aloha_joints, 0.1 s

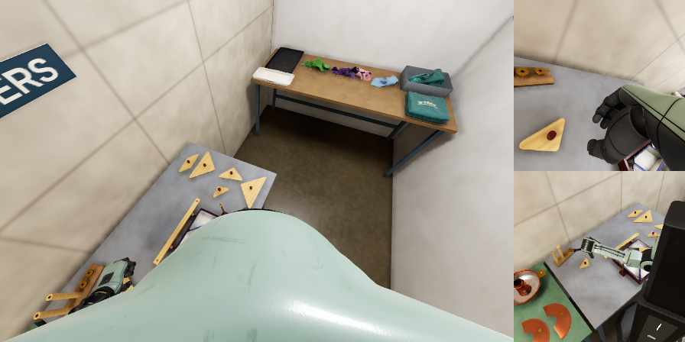R joints -99 14 87 -36 -92 73, 114 535 929, 1 -1 -100, 93 36 0, 32, tips 19 31 148, 31 81 150, 8 81 149, -13 49 79. Torso joints 800. Base. Camera 99 -1 1766, 54 -1 -84, -1 -100 0
[-1.727, 0.253, 1.511, -0.635, -1.606, 1.275, 0.27, 0.019, 0.031, 0.148, 0.031, 0.081, 0.150, 0.008, 0.081, 0.149, -0.013, 0.049, 0.079, 0.800, 0.000, 0.000, 0.000]

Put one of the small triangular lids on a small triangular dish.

[-1.762, 0.323, 1.393, -0.621, -1.534, 1.279, 0.28, 0.019, 0.030, 0.148, 0.031, 0.081, 0.150, 0.008, 0.081, 0.150, -0.013, 0.049, 0.079, 0.800, 0.000, 0.000, 0.000]
